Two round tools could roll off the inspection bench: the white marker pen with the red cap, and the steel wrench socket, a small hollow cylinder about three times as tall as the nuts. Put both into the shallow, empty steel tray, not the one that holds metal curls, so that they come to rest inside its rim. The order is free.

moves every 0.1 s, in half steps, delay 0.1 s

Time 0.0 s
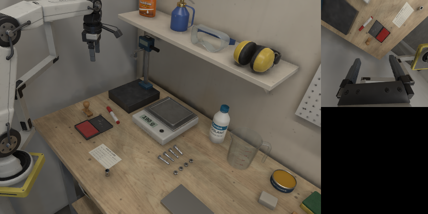C537 R446616482500600500498500400068

hold
R501512502501504502500
R504528505502510504496
R509550507502520506500
R513570510503528507497
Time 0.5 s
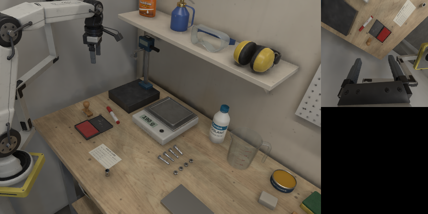C537 R447622483498600501490501401064

R515584511504532509500
R516588513504532509497
R516588513504534509500
R516588513505534511497
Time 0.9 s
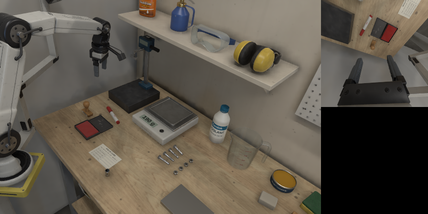C537 R450640486492600505466502406058

R516588513506534510500
R516588513506534509497
R517588515504534509500
R517588515505534511497
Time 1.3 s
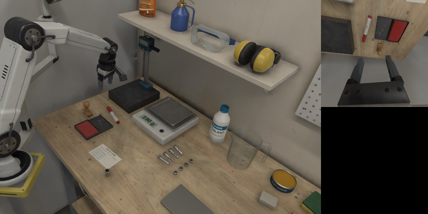C537 R453657488487599511446502416052

R516588513505534511500
R516588513504534509497
R517586515504532509500
R518582512506532509500
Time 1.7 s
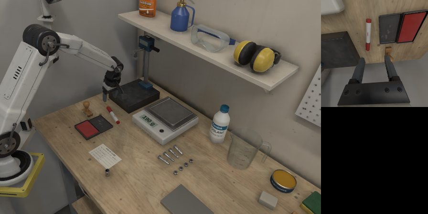C537 R457678492482597518425499434046

R515570511505528507500
R510552509502520506500
R507534506502512504500
R503522503501508502503
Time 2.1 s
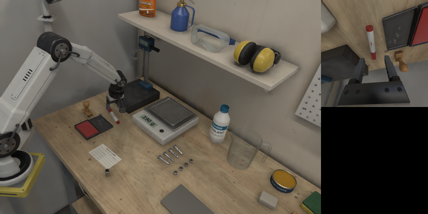C537 R459690494481595523416496446046

R503512501
R500504500500502500495
R500500500
hold
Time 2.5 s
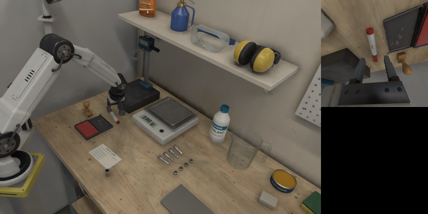C537 R460691494481595524415496448044

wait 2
R502522499
R501542497500502500500
R501548497
R501542497
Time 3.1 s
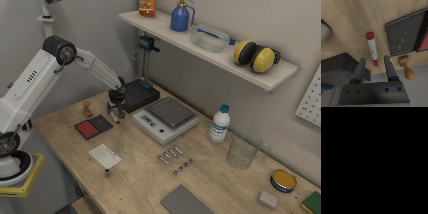C537 R460698493482595524414496449044

R500532500
R500522500
R500512500
hold
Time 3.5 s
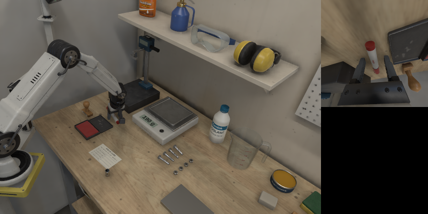C537 R460703493482595524414496449044

hold
R500500500500500500460
R500500500500500500460
R500500500500500500460
R500500500500500500477
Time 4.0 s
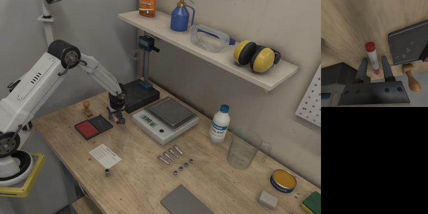C537 R460703493482595524414496449016

hold
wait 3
R501478502500504500500
R507452501502508499500
R526432500501514497500
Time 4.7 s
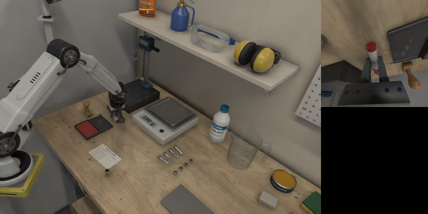C537 R461698494483595525413497451015

R551426499500520496500
R575430500500522496500
R591442500501520497500
R601456498501520497500
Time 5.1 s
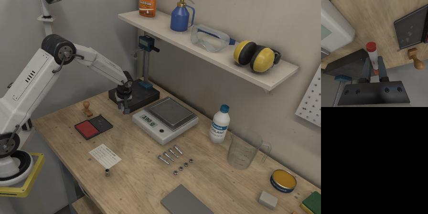C537 R472685493488596527407499463015

R605464498500518496500
R605466498500518496500
R607470498501518497500
R607476498503518497500
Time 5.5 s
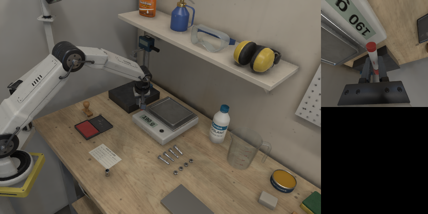C537 R497677492495596529403502478015

R608482500502518495500
R605494498500520496500
R598506497500520496500
R577518499500518496500
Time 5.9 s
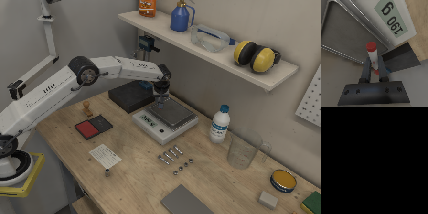C537 R520675491502595530400504492015

R554522500501516497500
R532520500501512497500
R518514501501506497500
R507508501
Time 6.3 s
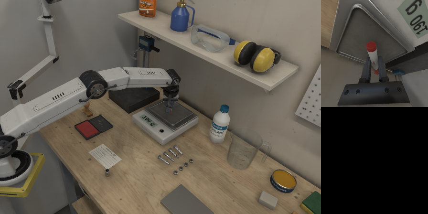C537 R527679491506595530400506500015

hold
R500500500
hold
R500502500
R501514502
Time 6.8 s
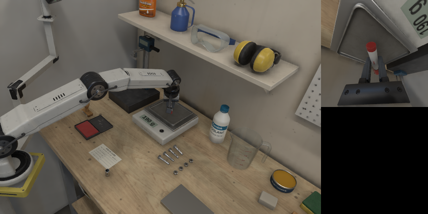C537 R528679491506595530400506500015

R501526502
R499530503
R498526501
R498520501
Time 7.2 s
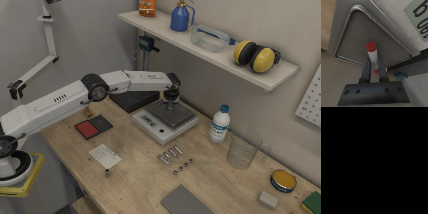C537 R528684492506595530400506500015

R500514500
hold
hold
hold
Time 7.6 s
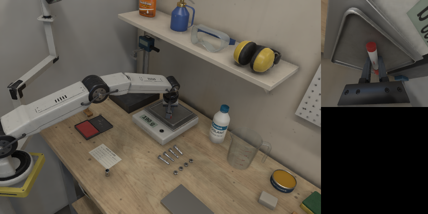C537 R528687492506595530400506500015

R500500500500502500517
hold
hold
hold
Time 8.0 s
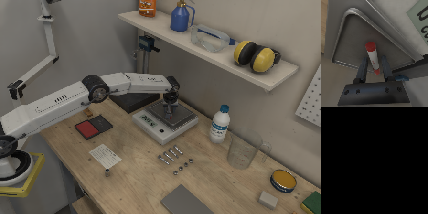C537 R528687492506595530400506501032

hold
hold
R496482495500498500500
R487464488497496499500
